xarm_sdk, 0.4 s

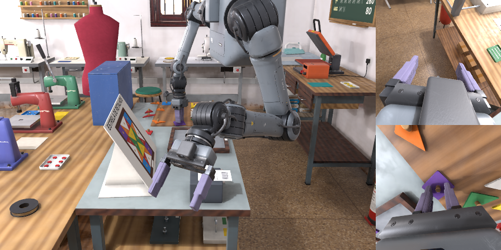R 149 -572 874, 0 0 -100, -53 -85 0, 30. L 306 563 1096, 49 59 -64, 77 -64 0, 94. Base. Camera 372 1196 1489, -14 -93 -34, -99 15 0
right.set_servo_cartesian([149.5, -572.4, 873.8, 180.0, 0.2, -31.8])
right.set_gripper_position(270)
left.set_servo_cartesian([305.8, 563.4, 1095.7, 179.9, -50.0, 50.2])
left.set_gripper_position(850)
base.move(0.0, 0.0, 0.0)

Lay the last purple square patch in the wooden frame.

right.set_servo_cartesian([149.3, -572.8, 869.2, 179.9, 0.2, -31.9])
right.set_gripper_position(0)
left.set_servo_cartesian([305.8, 563.3, 1095.7, 179.9, -50.0, 50.2])
base.move(-0.2, 0.0, 0.0)
